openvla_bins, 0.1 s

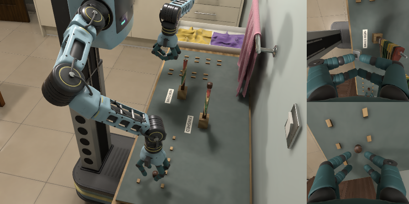R -2 250 1099, -2 75 66, 90 30 -32, 28, tips 18 -22 131, 19 22 131, -19 22 131, -19 -22 131. L 52 -189 1357, -8 74 67, 95 25 -16, 7, tips 19 10 108, 19 -13 109, -19 -6 108, -19 6 109. Base. Camera 976, 2 -75 -66

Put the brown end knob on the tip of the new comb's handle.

128 128 128 128 128 128 65 128 128 128 128 128 128 128 128 128 128 128 128 131 125 124 129 123 132 0 128 128 128 128 129 127 128 128 128 128 128 128 128 128 128
